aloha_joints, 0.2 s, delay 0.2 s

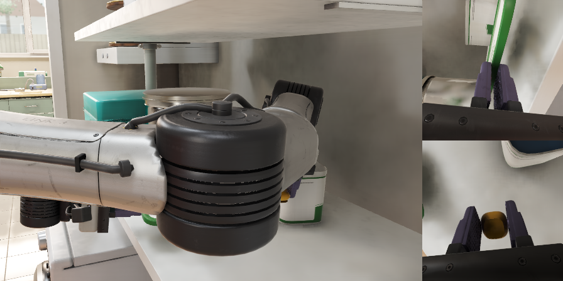R joints 85 51 -83 91 -82 69 -24, 602 -251 110, 20 40 -90, 89 -45 0, 35. L joints 60 15 -103 128 -29 -94 -2, 405 -64 57, 93 -35 -10, -10 4 -99, 9. Torso joints 360. Base. Camera 129 -756 340, 53 82 -21, 84 -55 0
[1.054, 0.267, -1.793, 2.228, -0.509, -1.648, -0.032, 0.09, 1.480, 0.889, -1.446, 1.597, -1.438, 1.205, -0.427, 0.37, 0.360, 0.000, 0.000, 0.000]

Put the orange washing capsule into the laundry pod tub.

[1.025, 0.247, -1.831, 2.110, -0.548, -1.579, 0.036, 0.00, 1.535, 0.686, -1.415, 1.347, -1.407, 1.246, -0.469, 0.31, 0.361, 0.000, 0.000, 0.000]
